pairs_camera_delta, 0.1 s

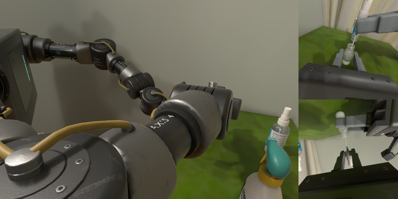R 197 9 548, 40 -3 92, -90 -20 39, 20. L 200 81 593, 92 36 -16, -31 41 -86, 30. Camera 964, 1 -90 -44

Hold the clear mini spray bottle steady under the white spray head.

R: position x=+0 y=+10 z=+6 grip=-4 | L: position x=+0 y=+0 z=+0 rotation rx=+0.0 ry=-0.1 rz=+0.0 grip=-5
